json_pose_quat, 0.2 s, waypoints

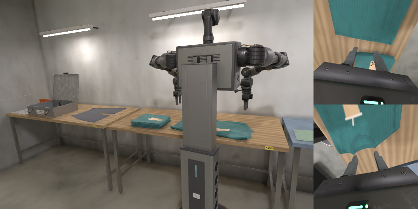R 498 -162 214, 3 0 -100, 100 -2 3, 48. L 486 437 215, 3 0 -100, -100 2 -3, 48. Base. Camera -1199 -413 646, 82 53 -23, 54 -84 -6
{"right": {"position": [0.498, -0.162, 0.214], "rotation": [0.012, 0.715, 0.699, 0.010], "gripper": 0.048}, "left": {"position": [0.486, 0.437, 0.215], "rotation": [0.011, -0.699, 0.715, -0.012], "gripper": 0.048}, "base": [0.000, 0.000, 0.000]}

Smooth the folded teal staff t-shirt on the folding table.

{"right": {"position": [0.547, -0.160, 0.231], "rotation": [0.007, 0.715, 0.699, 0.003]}, "left": {"position": [0.527, 0.437, 0.232], "rotation": [0.008, -0.699, 0.715, -0.005]}}
